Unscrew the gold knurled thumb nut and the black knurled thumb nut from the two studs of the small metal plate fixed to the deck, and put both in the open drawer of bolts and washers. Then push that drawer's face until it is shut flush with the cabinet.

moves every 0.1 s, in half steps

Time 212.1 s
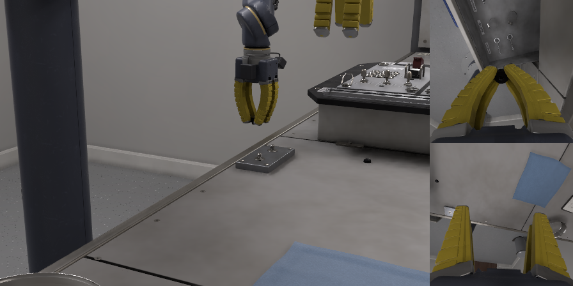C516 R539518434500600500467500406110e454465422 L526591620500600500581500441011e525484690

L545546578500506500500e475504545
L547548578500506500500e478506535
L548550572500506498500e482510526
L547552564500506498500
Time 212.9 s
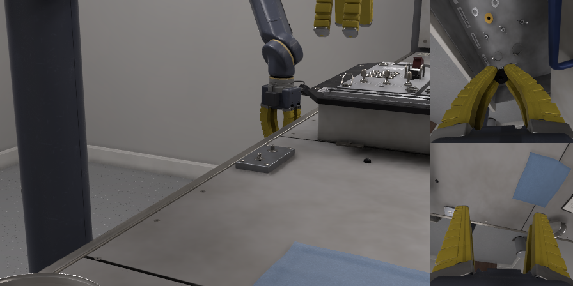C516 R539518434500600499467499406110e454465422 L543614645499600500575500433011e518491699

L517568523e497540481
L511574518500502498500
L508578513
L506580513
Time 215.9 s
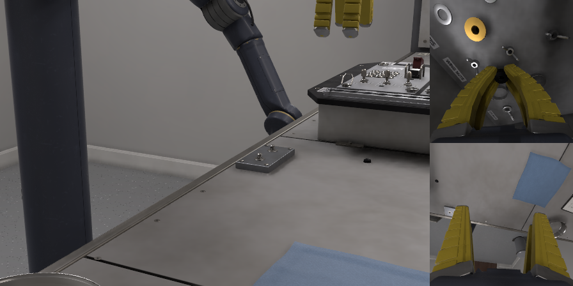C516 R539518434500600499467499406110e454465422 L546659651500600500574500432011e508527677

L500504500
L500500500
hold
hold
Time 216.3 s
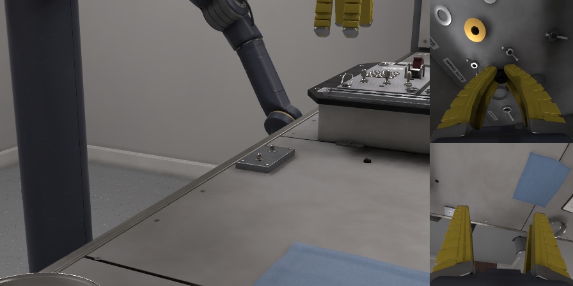C516 R539518434500600499467499406110e454465422 L546659651500600500574500432011e508527677

hold
hold
hold
L500500500500500500514
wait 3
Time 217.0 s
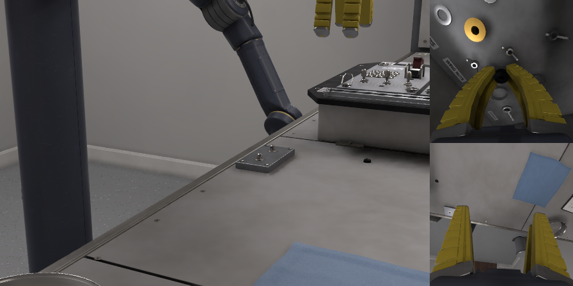C516 R539518434500600499467499406110e454465422 L546659651500600500574500432024e508527677

hold
hold
L500494500
L500486500
L500476502
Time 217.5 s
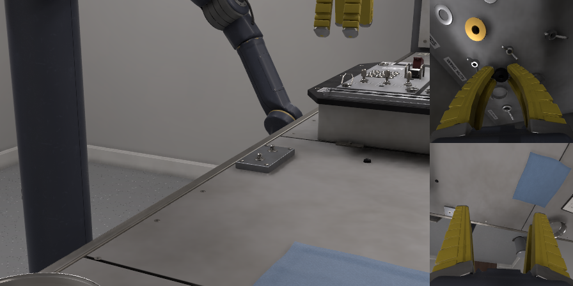C516 R539518434500600500467499406110e454465422 L546657651500600500574500432024e508526678

L502466502
L502458500
L500452500
L498442500496498499500
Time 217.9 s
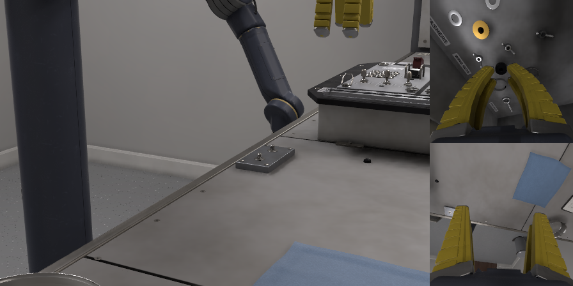C516 R539518434500600500467500406110e454465422 L546649651501600500574500432024e511518684

L496434499492496497500
L490426498488494496500
L486424498487494494500
L480426499487494494500e486448567
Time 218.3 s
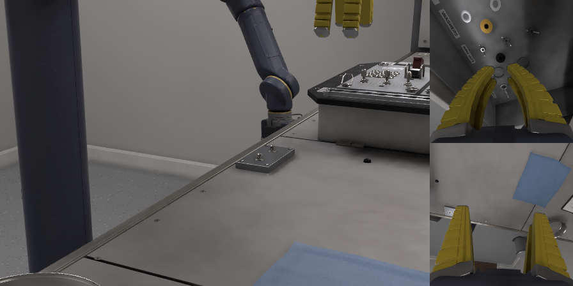C516 R539518434500600500467500406110e454465422 L545634651504600493576492435024e511507698

L476434498486494496500
L474446496486494496500
L472462498487494494500
L468474497483492493500
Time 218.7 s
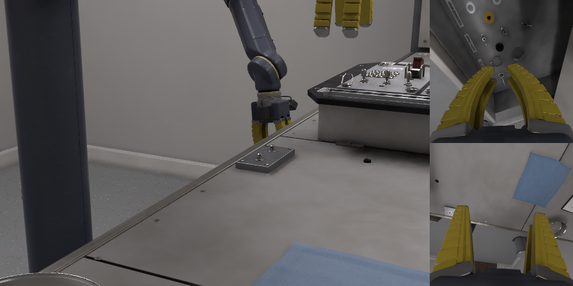C516 R539518434500600500467500406110e454465422 L539623650509598485578483440024e505501710

L462480496481490493500
L454484497481490491500
L450486496481490489500
L446488498479490491500e434510549
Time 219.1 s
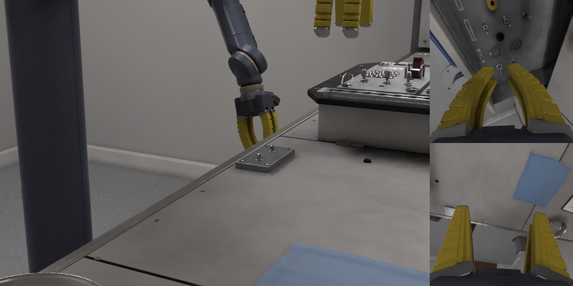C516 R539518434500600500467500406110e454465422 L531619649517595473581471448024e494502721

L444490497479490491500
L443492499479492491500
L443494501481492489500e411526541
L453496503483492491500e414526533
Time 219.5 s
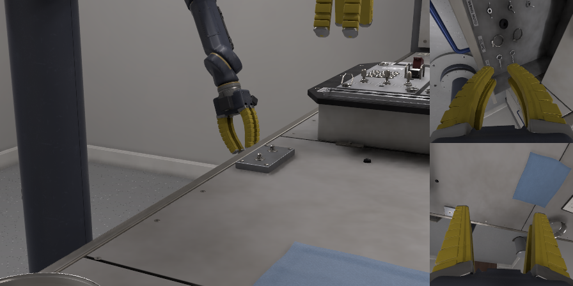C516 R539518434500600500467500406110e453465422 L519617649525589462581459458024e478506730

L462498500485492494500e419528526
L470500499487494494500e418532520
L465502501487494492500e408536516
L463506502487494492500e407536512
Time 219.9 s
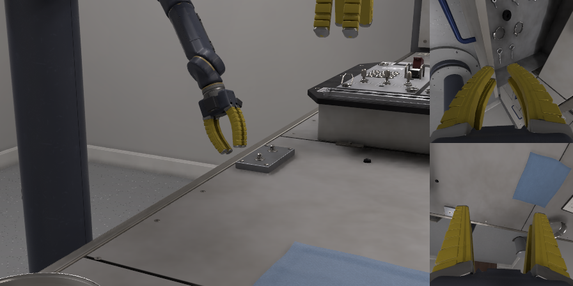C516 R539518434500600500467500406110e453465422 L511617649531584455581452467024e461512734

L463508502487492492500e408534506
L459516504485492492500e405536500
L453524505483490491500e400538495
L453532501481490489500e401542485
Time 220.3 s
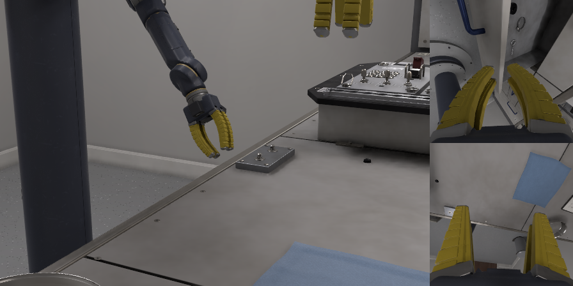C516 R539518434500600500467500406110e453465422 L503620650538577448580445477024e442519734

L462536500481490489500e410544478
L472538498483490491500e429542473
L484540498485492492500
L495546493489494492500
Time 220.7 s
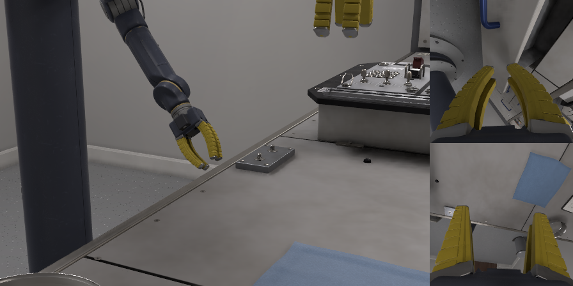C516 R539518434500600500467500406110e454465422 L497627650546567442577437489024e428527730

L499552492491494495500
L501550492492496497500
L503544494494496497500e518526476
L505534495
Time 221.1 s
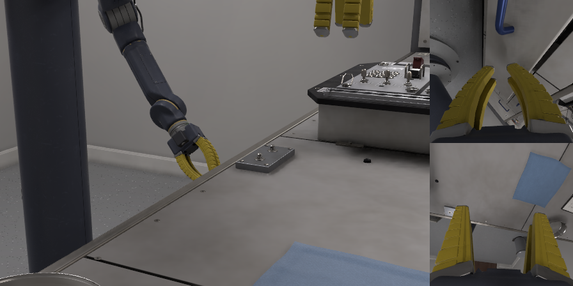C516 R539518434500600499467499406110e454465422 L497638648550562440575434495024e429534723

L503522496
L500512498500500500500
hold
hold
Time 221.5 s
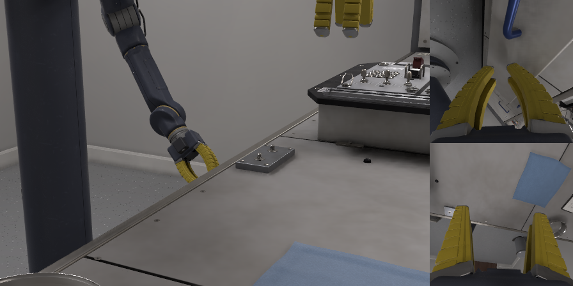C516 R539518434500600499467499406110e454465422 L497641648551562440575434496024e431536722

hold
L504500499500500500476
L509500497
L513500494
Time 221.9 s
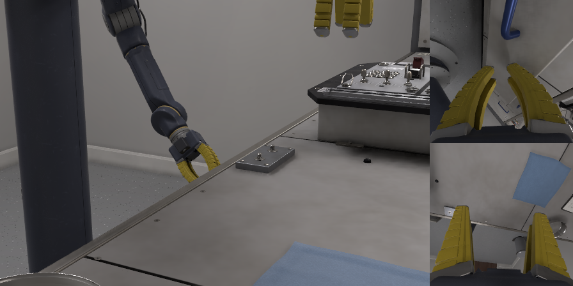C516 R539518434500600499467499406110e454465422 L498641647551561440575434496021e432536721

L513500492e516500498
L513500492
L515498492
L513500492
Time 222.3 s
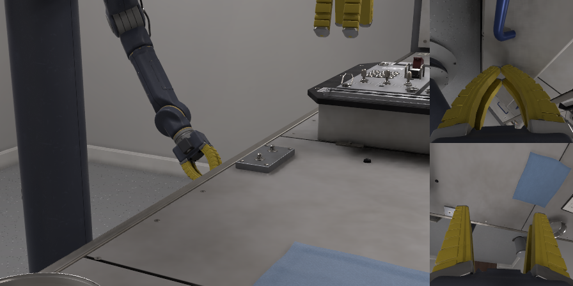C516 R539518434500600499467499406110e454465422 L501641646551562440575434496000e435536721

L515500492
L515500494
L513500494
L511500494
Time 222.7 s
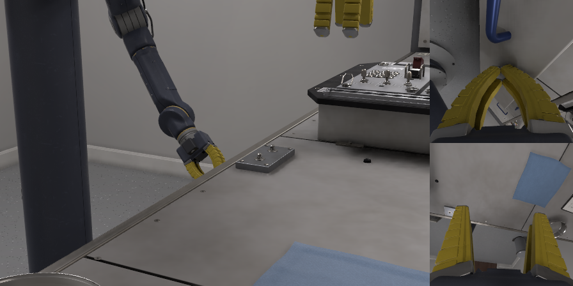C516 R539518434500600499467499406110e454465422 L504641644551562440575434496000e437537720

L513500492
L516500490
L518500489
L522500487
